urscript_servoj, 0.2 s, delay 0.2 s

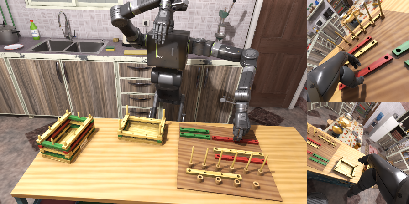R joints 128 8 -71 88 -90 109 -100, 367 49 503, 0 0 -100, 100 0 0, 96, tips 15 -12 123, 21 106 124, 4 106 125, -13 107 122, -28 104 102. L joints 88 75 -110 86 71 -34 32, 501 499 50, 0 0 -100, -99 -12 0, 34, tips 15 -22 124, 24 -71 126, 6 -71 126, -10 -41 66, -22 -39 60. Torso joints 352. Base. Camera 1446 273 806, -82 -21 -54, -26 97 2
servoj([2.2412, 0.1361, -1.2437, 1.5332, -1.5635, 1.8969, -1.7385]) # right
rq_move(0) # right
set_thumb([0.015, -0.012, 0.123]) # right
set_index([0.021, 0.106, 0.124]) # right
set_middle([0.004, 0.106, 0.125]) # right
set_ring([-0.013, 0.107, 0.122]) # right
set_little([-0.028, 0.104, 0.102]) # right
servoj([1.5370, 1.3017, -1.9226, 1.5019, 1.2327, -0.5869, 0.5579]) # left
rq_move(164) # left
set_thumb([0.015, -0.022, 0.124]) # left
set_index([0.024, -0.071, 0.126]) # left
set_middle([0.006, -0.071, 0.126]) # left
set_ring([-0.010, -0.041, 0.066]) # left
set_little([-0.022, -0.039, 0.060]) # left
set_torso([0.352])
set_base([0.000, 0.000, 0.0000])

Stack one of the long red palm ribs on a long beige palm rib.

servoj([1.4821, 1.2745, -1.9305, 1.4647, 1.2084, -0.5274, 0.5872]) # left
set_little([-0.021, -0.039, 0.060]) # left
set_base([0.000, 0.000, -0.0001])
